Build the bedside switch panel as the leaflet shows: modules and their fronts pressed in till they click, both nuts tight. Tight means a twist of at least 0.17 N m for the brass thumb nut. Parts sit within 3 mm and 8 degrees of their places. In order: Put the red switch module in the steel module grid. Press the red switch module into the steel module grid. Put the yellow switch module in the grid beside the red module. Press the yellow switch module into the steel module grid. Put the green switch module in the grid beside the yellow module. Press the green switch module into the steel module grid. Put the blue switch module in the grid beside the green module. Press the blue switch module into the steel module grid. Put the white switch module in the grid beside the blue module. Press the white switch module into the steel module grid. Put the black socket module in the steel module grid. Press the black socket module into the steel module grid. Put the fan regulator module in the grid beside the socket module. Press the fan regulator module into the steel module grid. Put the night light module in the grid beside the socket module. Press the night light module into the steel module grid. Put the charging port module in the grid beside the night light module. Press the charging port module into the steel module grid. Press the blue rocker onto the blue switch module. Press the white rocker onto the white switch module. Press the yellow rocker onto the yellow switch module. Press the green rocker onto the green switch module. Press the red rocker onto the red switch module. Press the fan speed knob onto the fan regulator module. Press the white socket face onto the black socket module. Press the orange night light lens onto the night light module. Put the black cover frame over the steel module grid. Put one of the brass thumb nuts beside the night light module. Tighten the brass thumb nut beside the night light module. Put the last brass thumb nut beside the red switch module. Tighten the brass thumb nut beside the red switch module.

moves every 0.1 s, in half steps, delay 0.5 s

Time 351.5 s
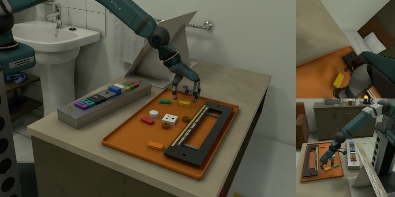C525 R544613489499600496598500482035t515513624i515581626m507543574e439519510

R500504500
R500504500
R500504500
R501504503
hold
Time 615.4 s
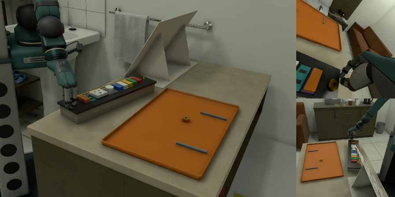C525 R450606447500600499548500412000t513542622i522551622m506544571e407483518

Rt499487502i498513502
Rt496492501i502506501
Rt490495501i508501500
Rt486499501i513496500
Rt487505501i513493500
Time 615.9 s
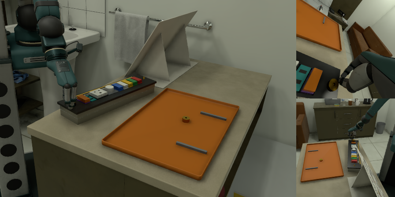C525 R450606447500600499548500412000t517539622i517555623m506544571e407483518

Rt493508500i507492500
Rt502510499i499491498
Rt508511499i494489497
Rt509510499i494489497
Rt508504500i497495499
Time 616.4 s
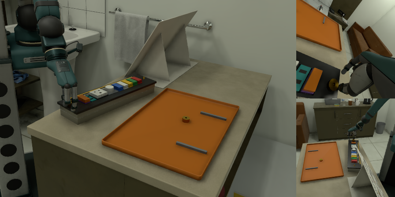C525 R450606447500600500548500412012t507528624i523566625m506544571e407483518

Ri498500500
Rt504499499i498502500
Rt504499498i497502499
Rt504499498i496501499
Rt505499499i496501500
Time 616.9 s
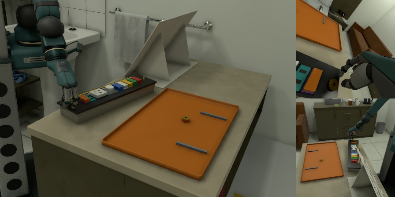C525 R450606447500600500548500412000t507542624i525551623m506544571e407483518

Rt505500499i496501500
Rt505501499
Rt504502499i499500500
Rt500497500i499503501
Rt499489502i498510503
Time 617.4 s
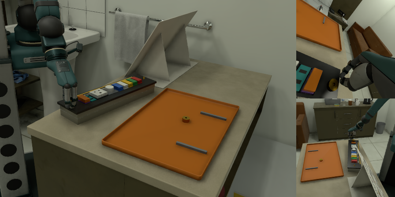C525 R450606447500600499548500412000t513542622i521552622m506544571e407483518

Rt499485503i498514503
hold
Rt500492501i499506500
Rt499494501i500502500
hold
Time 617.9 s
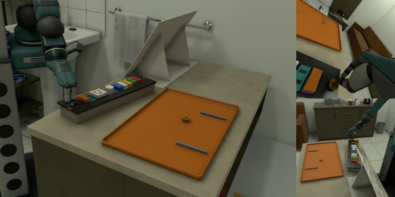C525 R450606447500600499548500412000t517540622i517554623m506544571e407483518

Rt501500500
Rt501497501m500500502
Rt500495501
Rt500493501m500500502
R499500502t501491501i500501500m500500502
R500496500t501490502
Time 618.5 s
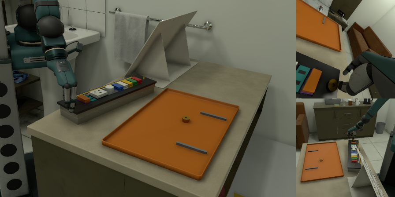C525 R450605447500600499548499412010t515531623i515568625m506544571e407483518

R500490500t501490502
R499484502t502491501
R499480508
R498482514500498500500
R500488522498496499500t501502500
R500494526498496499500t500504500
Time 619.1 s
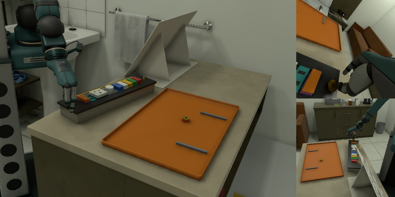C525 R450605447500600499548500412014t514527624i515569625m507543574e407483519

R501498529498496499500t499505500
R500502526
R500504520498498499500
R503502514
R503500508
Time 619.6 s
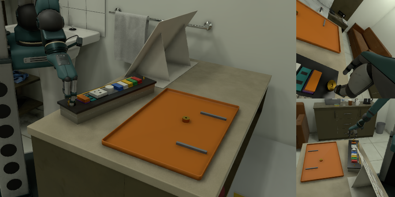C525 R450601450500600499549499413022t516519625i515569625m507543574e405481523

R501500503500500500500
hold
hold
R501502503
R501506503
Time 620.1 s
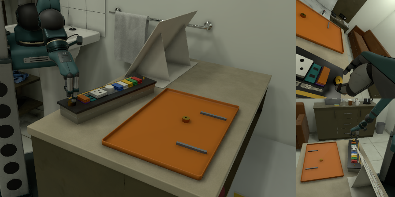C525 R450601455501600497551497414017t515524625i515569625m507543574e404480526

R501510503
R500512500
R500512500
R500510500500500500500
R500508500
R499506502
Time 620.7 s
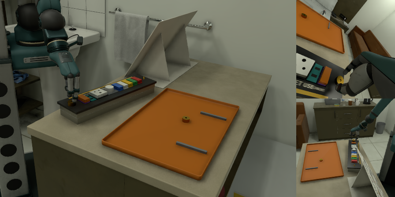C525 R450602456501600497551497414017t515524625i515569625m507543574e404480526

R500504500
hold
R501502498
R500502500
R500502500
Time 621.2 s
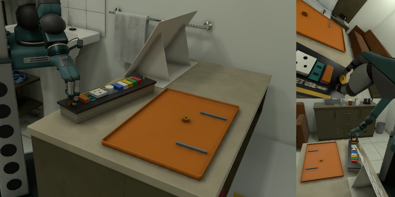C525 R450605456501600497551497414017t515524625i515569625m507543574e406481524

R499504502
hold
R500500500
Rt500499500
hold
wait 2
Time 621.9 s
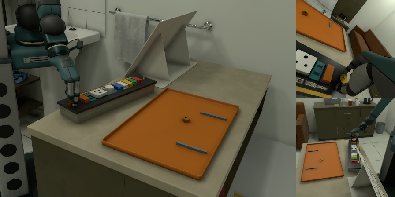C525 R450605456501600497551497414017t515525625i515569625m507543574e406481523

hold
R500498500t500505500i500495500
hold
R500498500t500505500i500495500
Rt500505500i500499500
Rt500504500
Rt500501499i500496499
Rt501507497i502488497m500500499
Rt502515495i503481494m500500497
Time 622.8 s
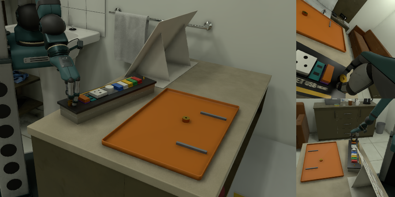C525 R450605456501600497551497414011t515529625i515567626m507543574e406481524

Rt502520493i504478492
Rm500500497
Rm500500497
R500498500m500500497
R500498496m500500497
R499498493
